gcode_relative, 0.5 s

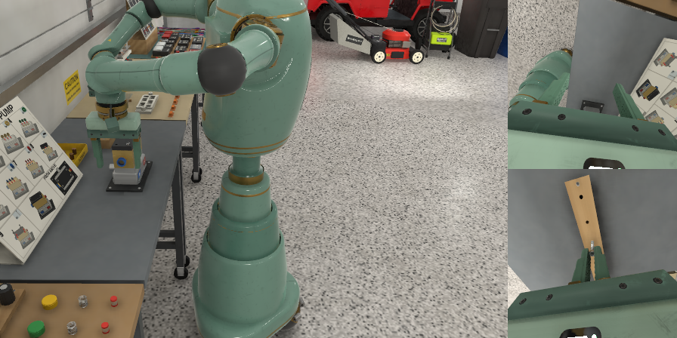R 457 -310 943, 0 0 -100, 98 -21 0, 9. L 398 328 1070, 0 0 -100, 98 -21 0, 77. Base. Camera 331 1276 1567, -24 -84 -49, -97 25 4

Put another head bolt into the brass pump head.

T1 G91 G1 X-0.5 Y-0.5 Z24.4 A0.0 B0.0 C0.0 S0.0
